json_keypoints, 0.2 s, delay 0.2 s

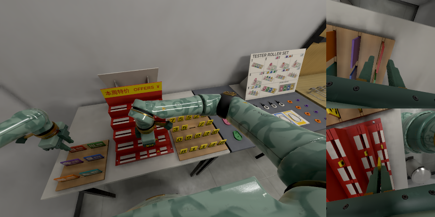R 352 -5 121, -1 -1 -100, -100 0 1, 4. L 443 388 74, 0 1 -100, 100 0 0, 30. Base. Camera 118 -17 592, 66 -15 -74, -22 -98 0
{"right": {"points": [352.9, -4.4, 240.5, 364.0, -5.2, 120.4, 340.1, -5.3, 120.6]}, "left": {"points": [443.6, 387.1, 193.8, 468.2, 387.8, 73.8, 418.3, 387.7, 73.9]}, "base": [0.0, 0.0, 0.000]}

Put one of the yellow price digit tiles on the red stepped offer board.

{"right": {"points": [337.7, 39.7, 198.4, 347.4, 39.8, 78.4, 327.4, 39.7, 78.4]}, "left": {"points": [443.5, 387.1, 193.9, 468.1, 387.7, 73.8, 418.2, 387.6, 73.9]}, "base": [0.2, 0.1, 0.000]}
